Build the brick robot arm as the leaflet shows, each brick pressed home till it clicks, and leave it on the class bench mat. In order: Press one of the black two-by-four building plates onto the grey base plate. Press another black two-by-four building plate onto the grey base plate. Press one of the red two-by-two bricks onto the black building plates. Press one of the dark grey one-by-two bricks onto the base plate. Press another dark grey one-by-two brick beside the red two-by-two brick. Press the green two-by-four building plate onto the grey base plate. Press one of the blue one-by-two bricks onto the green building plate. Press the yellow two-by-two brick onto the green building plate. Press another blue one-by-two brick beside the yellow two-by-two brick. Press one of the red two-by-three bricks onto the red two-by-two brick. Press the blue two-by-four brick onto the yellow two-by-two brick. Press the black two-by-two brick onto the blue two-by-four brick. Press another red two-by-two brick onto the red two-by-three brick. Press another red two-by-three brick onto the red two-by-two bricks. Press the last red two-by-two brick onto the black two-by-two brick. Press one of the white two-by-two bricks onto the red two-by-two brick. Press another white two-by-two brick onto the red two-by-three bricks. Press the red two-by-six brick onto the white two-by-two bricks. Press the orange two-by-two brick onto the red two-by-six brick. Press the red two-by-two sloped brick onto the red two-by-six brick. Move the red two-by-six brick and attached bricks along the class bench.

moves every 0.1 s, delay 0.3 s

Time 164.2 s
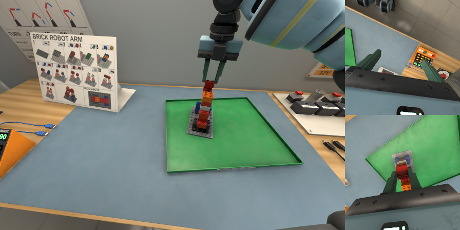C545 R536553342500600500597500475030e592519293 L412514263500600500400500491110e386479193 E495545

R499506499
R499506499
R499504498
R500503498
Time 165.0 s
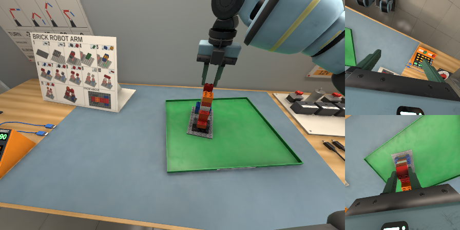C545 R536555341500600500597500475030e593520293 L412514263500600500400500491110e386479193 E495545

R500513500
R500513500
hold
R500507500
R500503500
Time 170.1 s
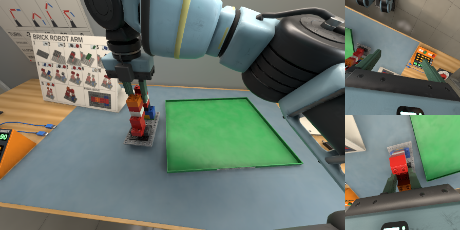C545 R476558321500600501600500490030e547518294 L412515263500600500400500491110e386479193 E495545

R500500499
R500500499
hold
hold
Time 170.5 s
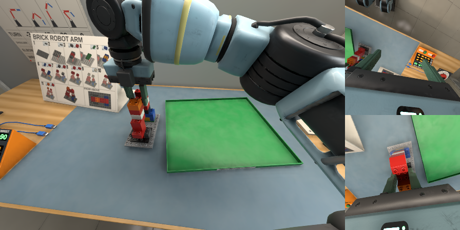C545 R476560321500600500600500490030e547519295 L412515263500600499400500491110e386479193 E495545

R500503500
R500507499
R500508500
R501506500
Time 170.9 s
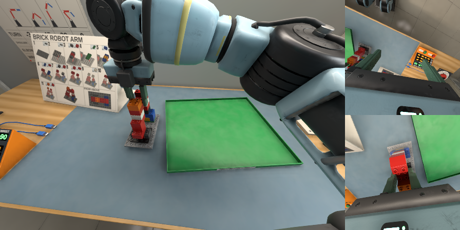C545 R476561321500600500600500490030e547519295 L412515263500600500400500491110e386479193 E495545

R501504500
R500503500
hold
hold
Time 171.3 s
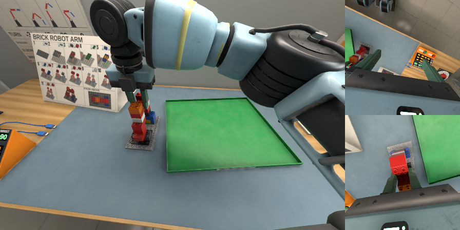C545 R476564321500600500600500490030e548521295 L412515263500600500400500491110e386479193 E495545

R500501500
R500500500500500500521
hold
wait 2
R500499500
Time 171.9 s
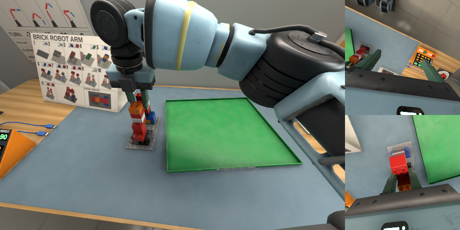C545 R476564321500600500600500490046e548521295 L412515263500600499400500491110e386479193 E495545

R500493500
R500485500
R500472500
R501462500500500500528
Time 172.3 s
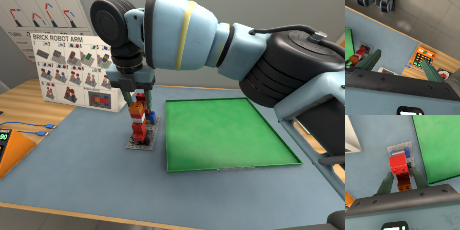C545 R476563321500600500600500490051e548520295 L412515263500600499400500491110e386479193 E495545

R510459499e502477493
R521462499e515477495
R531470501
R535479501
